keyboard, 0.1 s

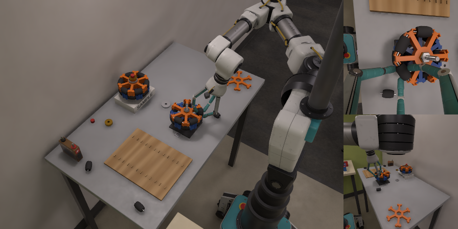R 128 1037 905, -27 96 3, -39 -14 91, 27, tips 0 -19 198, 20 12 199, -15 9 199. Base. Camera 1931, 0 76 65, 100 0 0

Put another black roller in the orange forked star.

> x14 thumb 0 -1 0 index 6 3 2 middle -4 0 2
